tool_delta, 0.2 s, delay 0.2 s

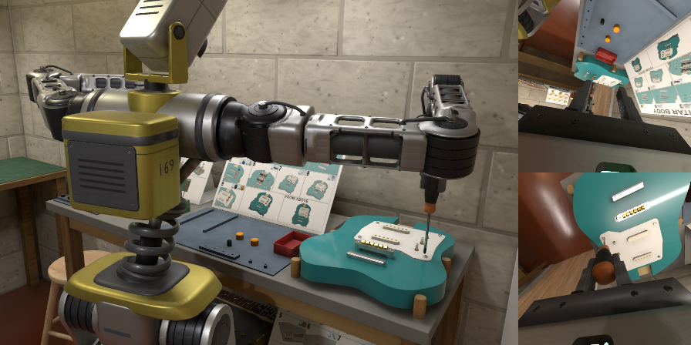R 389 274 942, -1 100 0, -72 -1 69, 29. L -137 238 1173, 67 70 -25, 35 0 94, 46. Base. Camera 503, 0 26 97, 100 -1 0

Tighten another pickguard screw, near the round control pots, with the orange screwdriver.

R500499507501500513471 L500500500 B500500500
